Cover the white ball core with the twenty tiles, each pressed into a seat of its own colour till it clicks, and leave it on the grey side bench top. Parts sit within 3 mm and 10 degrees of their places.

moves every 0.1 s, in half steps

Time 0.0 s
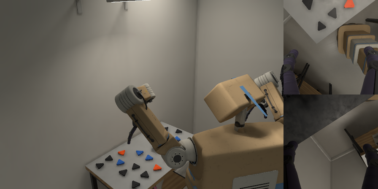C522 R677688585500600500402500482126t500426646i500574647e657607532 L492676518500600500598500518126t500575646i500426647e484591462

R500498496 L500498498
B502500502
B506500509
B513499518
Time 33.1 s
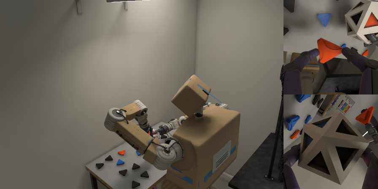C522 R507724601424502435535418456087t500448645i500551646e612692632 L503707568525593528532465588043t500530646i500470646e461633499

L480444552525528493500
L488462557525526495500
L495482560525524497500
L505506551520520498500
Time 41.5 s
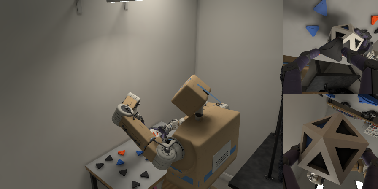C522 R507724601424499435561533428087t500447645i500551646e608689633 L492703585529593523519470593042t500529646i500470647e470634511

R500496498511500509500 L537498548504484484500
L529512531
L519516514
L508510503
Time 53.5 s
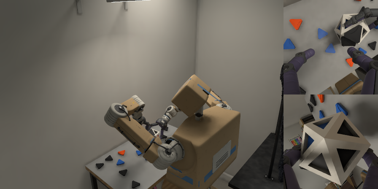C522 R507723601434552445562579500087t500450646i500553646e604658636 L486699575506590543593479531065t500541646i500460647e464625495

R514488504506492515500 L415554471487500509500
R521484506510488523500e534522506 L432578493489500509500e490534519
R529482511511486531500 L451592511489500509500
R531482511512486536500 L479598528489500509500
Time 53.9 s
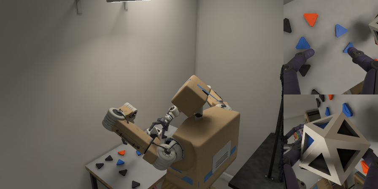C522 R511720603431543442546588511087t500450646i500553646e611662637 L472716575502594535594486533066t500541646i500459647e460631497

R531480511514488536500 L501598542489500509500
R531480511514488536500 L524596553491500509500
R529478509514488536500 L538586558491500509500
R527482507513490532500 L546570557491500507500
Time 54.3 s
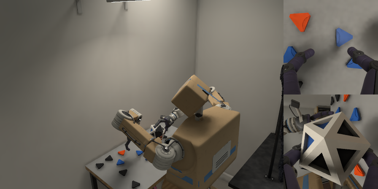C522 R517716606426530440520595523087t500450646i500553646e619665637 L477736586496596527594494533066t500541646i500459647e468643515

R523484507511494527500 L549558552493500507500
R516486504510496523500 L544542539
R510490501506496515500 L531526528500500502500
R506492499503498508500 L517512512
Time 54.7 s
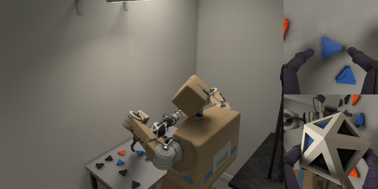C522 R520714607424524439507595529087t500450646i500553646e624667637 L483744593494597523594498533066t500541646i500459647e480652527

hold
R500496496
L502496498
hold
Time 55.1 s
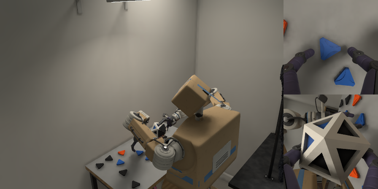C522 R521714607424523439505595529087t500450646i500553646e624667637 L484744594494597524594498533066t500541646i500459647e481652527

hold
L500512496500500502500t500495500i500505500
L501524494
L501526494t500495500i500505500
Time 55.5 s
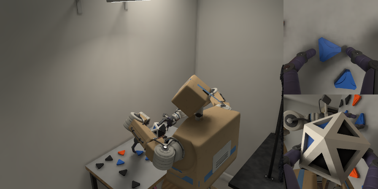C522 R521714607424523439505595529087t500450646i500553646e624667637 L485748594494597523594498533058t500537646i500463647e482654528

L498518496t500495500i500505500e498526504
L498510496500502500500t500495500i500505500
Lt500495500i500505500
Lt500495500i500505500
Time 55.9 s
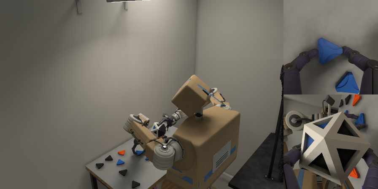C522 R521714607424523439505595529087t500450646i500553646e624667637 L484750594494597523595498532046t500531646i500468647e481657528

Lt500495500i500505500
Lt500498499i500504499
Lt500495499i500509498
L499494494t500492498i500514497
R504494498504498504500 L491482487500498500500t500491498i500513497
